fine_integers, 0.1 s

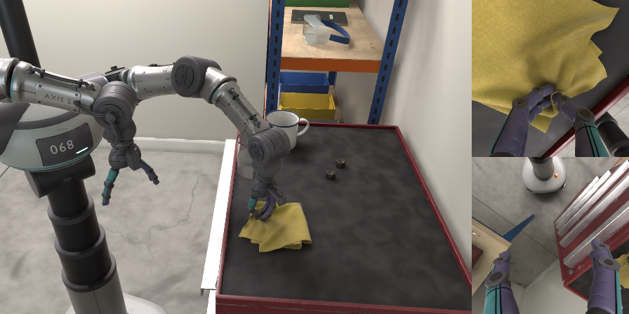R 324 32 1090, 0 0 -100, 0 100 0, 83, tips 0 -50 96, 8 49 97, -8 49 97. L 443 255 975, -2 -5 -100, -27 -96 5, 0, tips 0 7 97, 8 -2 98, -8 -2 97. Camera 891 -208 1573, -62 54 -57, 65 76 1
32412,3231,109001,-10,31403,4,8320,0,-4983,9610,760,4899,9687,-760,4899,9687,44343,25538,97520,30660,-4144,-136,0,0,654,9747,760,-217,9768,-760,-212,9710

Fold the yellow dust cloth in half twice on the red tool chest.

32436,3241,109000,-8,31402,2,8320,0,-4982,9610,760,4898,9687,-760,4898,9687,44309,25483,98179,30699,-4140,-144,0,0,-469,9267,760,551,9413,-760,430,9402
